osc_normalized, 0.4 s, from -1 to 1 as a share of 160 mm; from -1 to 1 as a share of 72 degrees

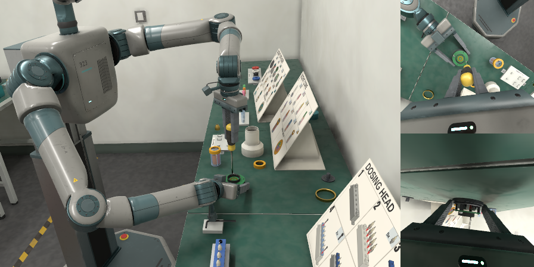R 601 47 18, 8 90 -44, -100 9 0, 91. L 589 83 189, -2 1 -100, -82 57 2, 29. Base. Camera 963 -1026 780, -37 82 -44, 93 37 -9

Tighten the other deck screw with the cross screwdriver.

[0.000, 0.000, 0.000, 0.000, 0.000, 0.000, -0.27, 0.006, -0.018, -0.001, -0.002, 0.001, -0.678, 1.00, 0.000, 0.000, 0.000]
